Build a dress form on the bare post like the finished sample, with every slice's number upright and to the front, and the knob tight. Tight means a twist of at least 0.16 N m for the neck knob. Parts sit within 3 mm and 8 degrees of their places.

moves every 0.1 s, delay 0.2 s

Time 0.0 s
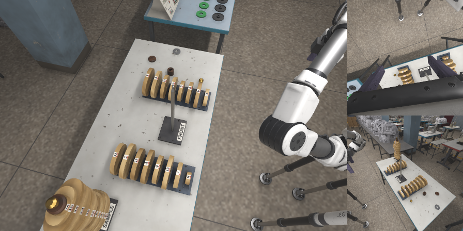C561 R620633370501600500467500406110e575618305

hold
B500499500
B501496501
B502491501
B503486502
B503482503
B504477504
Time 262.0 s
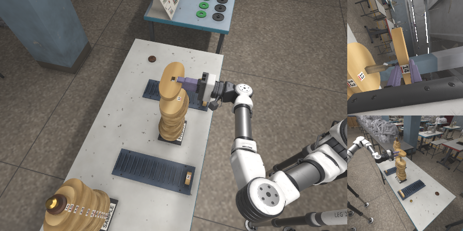C561 R507647369403500522500400499021e558632267

R500513501e498504502
R500514500e498505502
R500514500
R500513501
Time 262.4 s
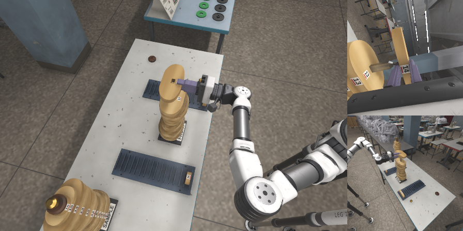C561 R507652370403500523500400500021e558634267

R500513501
R501513501
R501513500
R501512500
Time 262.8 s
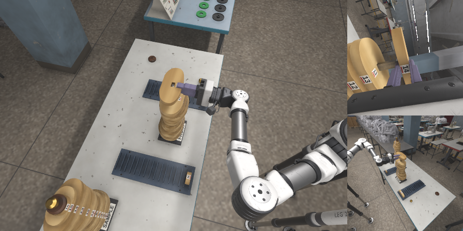C561 R507658370403500523500400500021e557637268

R501513500
R501513501e498505503
R500514501
R500512501
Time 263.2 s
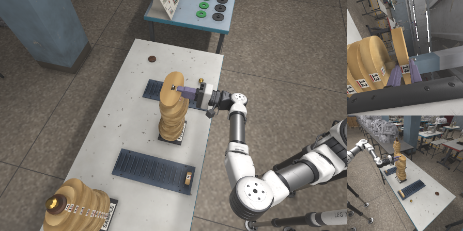C561 R507663370403500523500400499021e556640269

R501510501
R501505501
hold
hold
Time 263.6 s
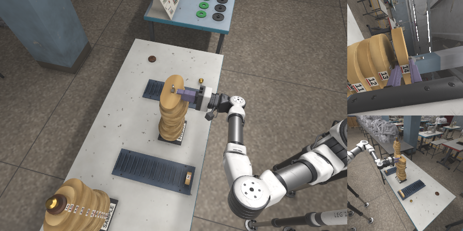C561 R507667370403500523500400500021e555642270

R500500501500501500515
R500500501500501500504
hold
hold
hold
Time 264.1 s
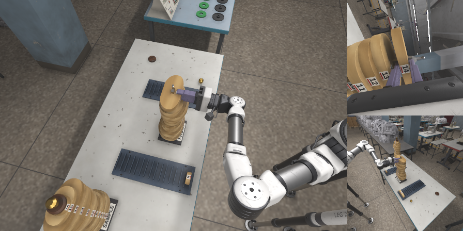C561 R507668370403500523500400500030e555643270

hold
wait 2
R504499499
R507499498
R511499497
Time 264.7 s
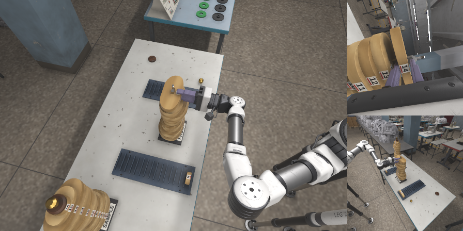C561 R507668370403500524500400500025e555643270

R512499496
R512498496
R512498497e500496500
R512498497
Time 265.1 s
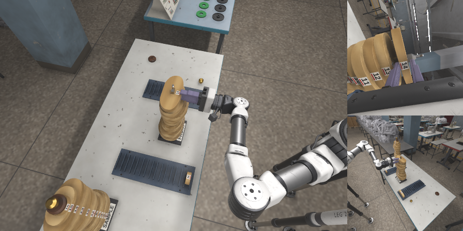C561 R511668369403500523500400500026e555643269

R511501499500500500511
R511503503499501497500
R511504509498501495500
R513506517497503492500
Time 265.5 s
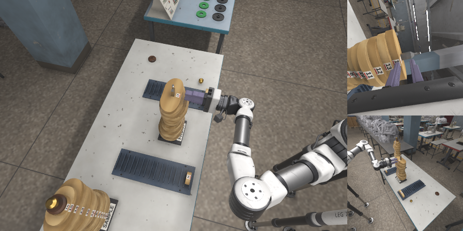C561 R516667368403500524500400500025e555642269

R515510525495504489500
R517513531494505485500e491500523
R519515535493506484500e491500530
R520516537493506483500e491501532
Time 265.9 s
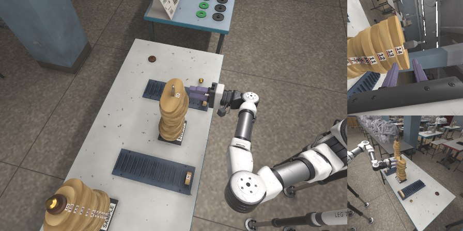C561 R521670376405514527487401505036e553643273

R520516537494506483500e491505531
R519517535494505482500e492506530
R518519533493504482500e493507531
R518521530493503482500e495507532
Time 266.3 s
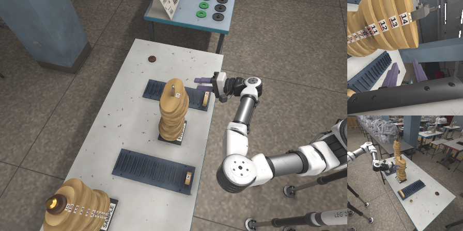C561 R528677391413538532465408515036e549644286

R517522528494503482500
R516525525494502482500
R515528523494500482500
R515529520493499482500
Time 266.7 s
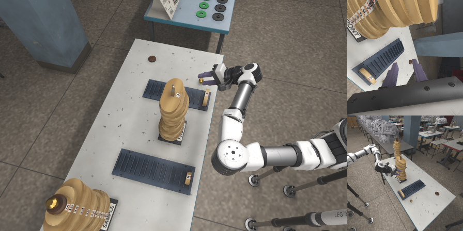C561 R535686403427561532444421524036e547647298

R514530518493498482500
R513530515494498482500
R511531513494497482500e502514521
R511532511494496482500
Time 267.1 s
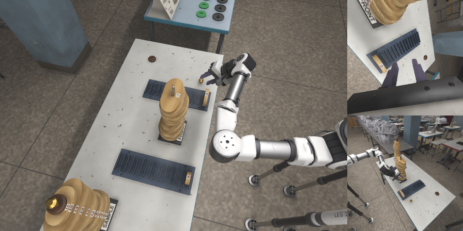C561 R541698411445580524426440530036e546653309

R510532510493495483500
R510534509493495483500
R509533509493495483500
R509533508494495483500
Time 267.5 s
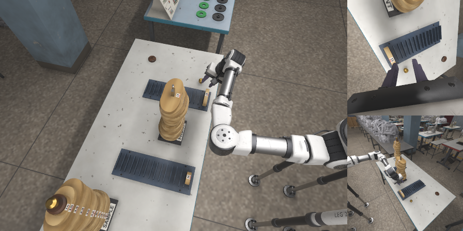C561 R545711416465593514412463529036e547660318

R509532508494496484500
R508531507495496486500e507517516
R507528506496497488500e506513513
R504527504497498492500
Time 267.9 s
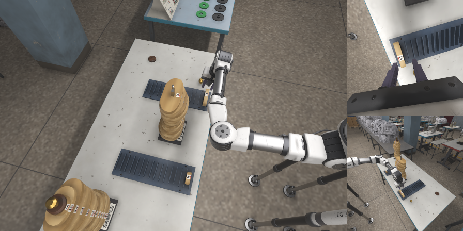C561 R549724419487599504404487525036e549669325

R502526503498499494500
R500521502
R500515501500500498500
R500507501
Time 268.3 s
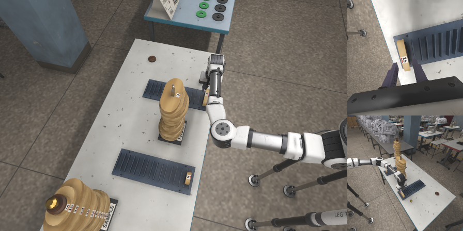C561 R550735421499600500403499523036e552674330

hold
R500500500
hold
hold
R500503500
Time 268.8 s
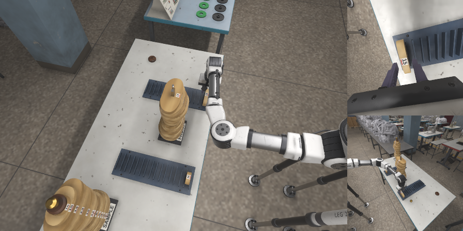C561 R550738421500600500403500523036e552677330

R501506500
R502510500
R502512501
R501514501
R501513501
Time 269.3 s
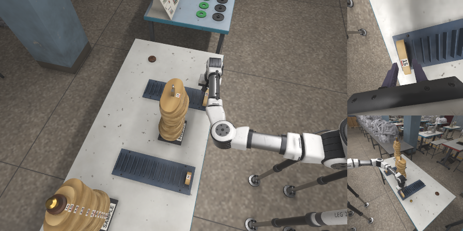C561 R551740421500600500403500523036e553678330

R501511501
R501509501
R500505500
hold
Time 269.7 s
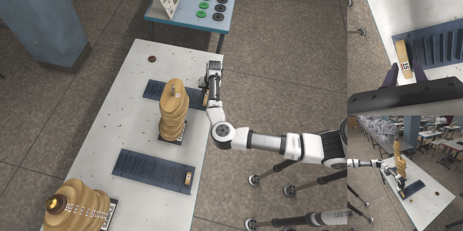C561 R551745421500600500403500523036e554680331

hold
R500500500500500500464
hold
hold
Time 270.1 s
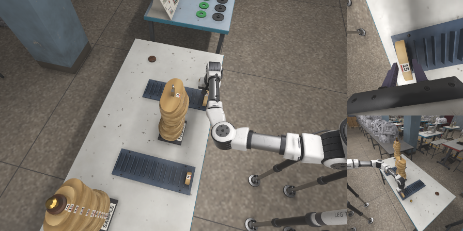C561 R551746421500600500403500523036e554681331

hold
hold
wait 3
R500495500e498494501
R499489500
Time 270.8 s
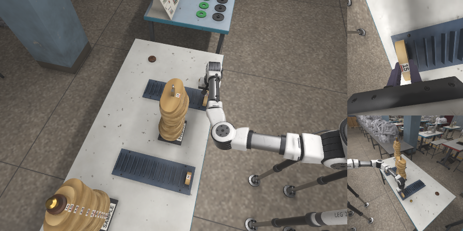C561 R551746421500600500403500523020e554681331

R499479499
R499470499500500502500
R496462500502501506500
R493458501504503511500e492476493
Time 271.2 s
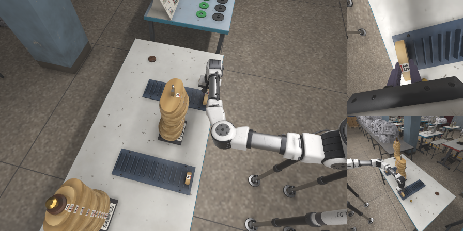C561 R551742421500600500403500523020e553678330

R490458500506504514500e491474490
R488458500506504516500e492474489
R488460500506504517500e493476488
R488459501507505517500e494475489
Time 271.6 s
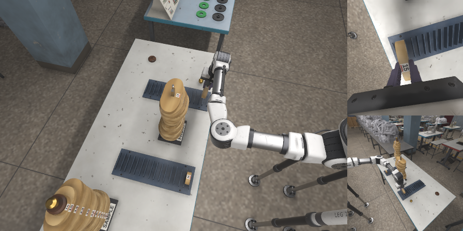C561 R548724421484598506405483526020e550670328

R488459502507505517500
R487458502507505517500
R487459501506504517500
R487459500507504517500
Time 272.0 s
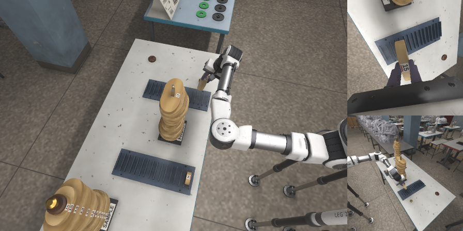C561 R543708421462591517414458529020e548660323

R487459498507504517500e498477488
R486459496507503518500e498476485
R484459495507503518500e499476484
R483460493507502518500
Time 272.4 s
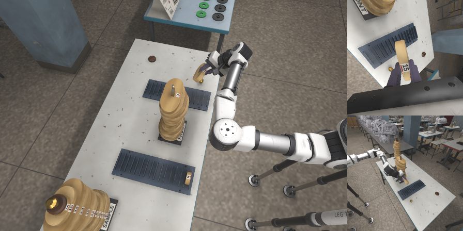C561 R538691421443577527428437529020e547652319

R482460490507502517500
R482461487507501517500
R481462484508500517500
R481463481508500518500e502485472
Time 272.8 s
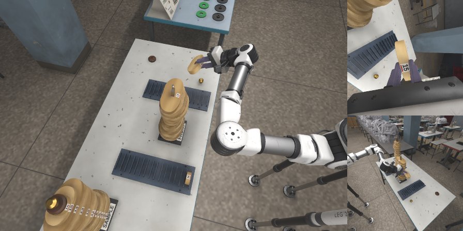C561 R531675418427558535447419524020e547643312

R480464477508499518500e503486470
R480465474508498517500e504488469
R478465471509498517500e505493465
R477465469508497517500e506494465
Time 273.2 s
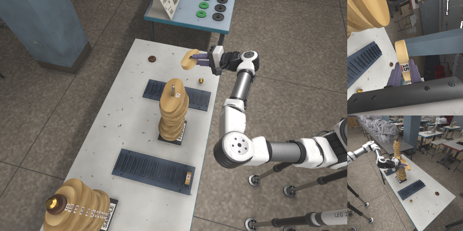C561 R524661411416537539466407516020e547637301

R478471466507496515500e507496465
R481478465506496513500e508499467
R483488465505495510500e508501470
R486496465503494507500e508501475
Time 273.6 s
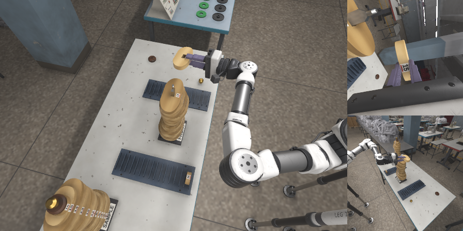C561 R515647396408511538490401504020e550635287

R488502465502493504500
R488504466501493502500
R489505467501493501500
R491505469500494501500
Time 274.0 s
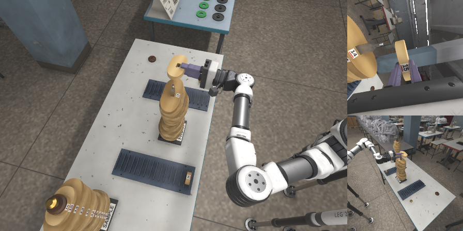C561 R510645382405501531499400500020e554635276

R493504476500495501500e507499485
R495502484
R498501493500498500500
hold
